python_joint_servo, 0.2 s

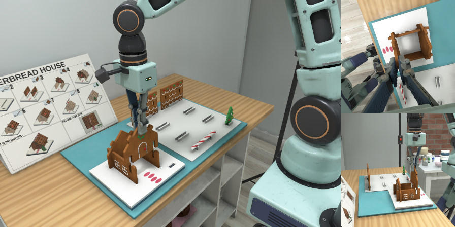R joints 16 20 52 108 -18 60 -45, 411 205 195, 0 0 -100, 100 -1 0, 6. Torso joints 374. Base. Camera -48 572 579, 59 -63 -51, -74 -68 -2
arm.servo_j([0.271, 0.348, 0.914, 1.891, -0.311, 1.054, -0.793])
arm.gripper.move(0.006)
torso.move(0.374)
base.move(0.000, 0.000, 0.000)

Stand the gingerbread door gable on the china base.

arm.servo_j([0.261, 0.364, 0.902, 1.913, -0.328, 1.020, -0.780])
arm.gripper.move(0.000)
